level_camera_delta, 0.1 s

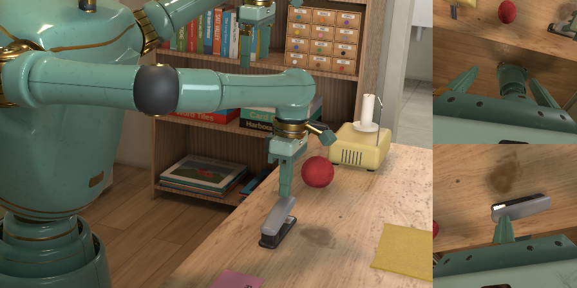R 163 581 1339, 0 100 -1, -40 -1 -92, 0. L 102 368 1597, 0 100 0, -40 0 -92, 110. Camera 658, 1 34 94, 100 -4 0

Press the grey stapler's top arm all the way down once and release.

R500506501500500500501 L500500500
